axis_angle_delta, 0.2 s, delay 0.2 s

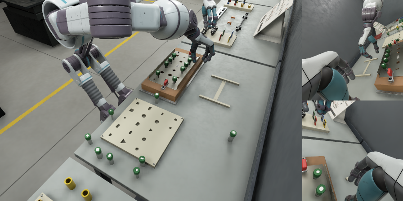R 616 190 971, 1 -1 -100, 68 73 0, 35, tips 21 30 153, 34 85 155, 9 86 154. L 523 484 1029, 29 -29 -91, -64 65 -41, 50, tips 21 -23 154, 30 -93 154, 6 -93 154. Base. Camera 925 -699 1567, -41 57 -71, 82 58 0

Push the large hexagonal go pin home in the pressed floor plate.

right position: 8.2 -8.4 0.0; rotation: 0.02 0.01 -1.00 6.0; gripper: 3.5; thumb: 0.0 0.0 0.0; index: 0.0 0.0 0.0; middle: 0.0 0.0 0.0
left position: 0.0 0.1 0.0; rotation: 0.51 0.86 -0.05 0.1; gripper: 4.9; thumb: 0.0 0.0 0.0
base: 0.0 0.0 0.0
